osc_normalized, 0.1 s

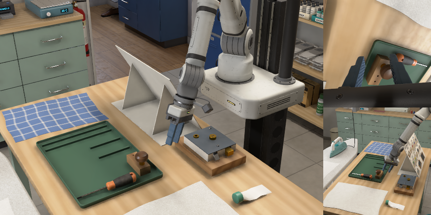R 545 258 130, 37 5 -93, 82 46 35, 41. Base. Camera 1240 1314 933, -46 -75 -47, -84 54 -2

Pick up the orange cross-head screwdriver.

[0.166, -0.021, 0.004, -0.110, -0.064, 0.196, 0.25, 0.000, 0.000, 0.000]
